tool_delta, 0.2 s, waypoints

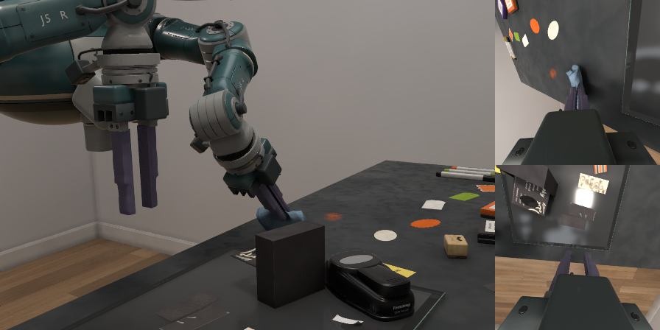R -136 166 634, -1 100 0, -58 -1 -81, 24. L 44 248 851, 39 74 55, -46 67 -58, 3. Camera 300, -1 20 98, 100 3 0

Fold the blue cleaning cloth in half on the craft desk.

R500500500500500500500 L501525493499501498497
